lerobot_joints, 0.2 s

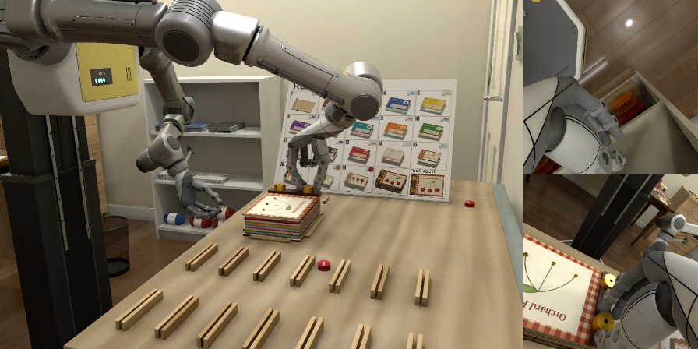R joints 89 16 -125 34 -24 94 31, 641 -43 923, 0 -1 -100, -98 21 0, 20, tips 15 31 134, 25 67 136, 6 68 136, -11 44 71. L joints -14 51 -75 129 -36 -71 -93, 275 232 752, 94 0 -34, 34 1 94, 14, tips 16 -36 134, 25 -66 136, 6 -66 135, -11 -67 131. Torso joints 768. Base. Camera 915 -982 1198, -36 90 -25, 93 37 -4
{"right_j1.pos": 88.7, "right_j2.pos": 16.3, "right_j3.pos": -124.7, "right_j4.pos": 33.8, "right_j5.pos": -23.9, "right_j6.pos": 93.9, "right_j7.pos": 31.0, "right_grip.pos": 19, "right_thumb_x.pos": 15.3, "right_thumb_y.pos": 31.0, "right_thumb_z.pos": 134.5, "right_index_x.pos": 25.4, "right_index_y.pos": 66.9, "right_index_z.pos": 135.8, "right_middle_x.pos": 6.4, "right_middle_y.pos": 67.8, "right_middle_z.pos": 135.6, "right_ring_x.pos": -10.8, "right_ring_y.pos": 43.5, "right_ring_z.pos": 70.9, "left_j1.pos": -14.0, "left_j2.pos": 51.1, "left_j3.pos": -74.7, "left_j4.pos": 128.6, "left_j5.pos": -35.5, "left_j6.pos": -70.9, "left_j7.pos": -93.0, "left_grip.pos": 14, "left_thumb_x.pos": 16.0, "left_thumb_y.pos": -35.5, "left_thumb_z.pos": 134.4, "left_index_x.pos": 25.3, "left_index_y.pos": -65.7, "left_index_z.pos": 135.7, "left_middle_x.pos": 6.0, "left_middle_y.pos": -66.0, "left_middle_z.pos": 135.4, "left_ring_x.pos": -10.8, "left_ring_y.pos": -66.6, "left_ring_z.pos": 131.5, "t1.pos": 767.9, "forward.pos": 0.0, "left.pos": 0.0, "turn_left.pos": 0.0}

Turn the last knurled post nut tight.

{"right_j1.pos": 88.5, "right_j2.pos": 19.6, "right_j3.pos": -122.8, "right_j4.pos": 38.6, "right_j5.pos": -22.0, "right_j6.pos": 88.7, "right_j7.pos": 38.9, "right_grip.pos": 4, "right_thumb_x.pos": 15.8, "right_thumb_y.pos": 41.9, "right_thumb_z.pos": 131.5, "right_index_x.pos": 24.9, "right_index_y.pos": 63.1, "right_index_z.pos": 133.8, "right_middle_x.pos": 6.4, "right_middle_y.pos": 64.8, "right_middle_z.pos": 133.5, "right_ring_x.pos": -10.8, "right_ring_y.pos": 43.5, "right_ring_z.pos": 69.9, "left_j1.pos": -14.0, "left_j2.pos": 51.0, "left_j3.pos": -74.7, "left_j4.pos": 128.7, "left_j5.pos": -35.5, "left_j6.pos": -71.0, "left_j7.pos": -93.0, "left_grip.pos": 14, "left_thumb_x.pos": 15.9, "left_thumb_y.pos": -35.6, "left_thumb_z.pos": 134.4, "left_index_x.pos": 25.2, "left_index_y.pos": -65.7, "left_index_z.pos": 135.7, "left_middle_x.pos": 6.0, "left_middle_y.pos": -65.9, "left_middle_z.pos": 135.3, "left_ring_x.pos": -10.9, "left_ring_y.pos": -66.6, "left_ring_z.pos": 131.5, "t1.pos": 767.9, "forward.pos": 0.1, "left.pos": -0.1, "turn_left.pos": 0.0}
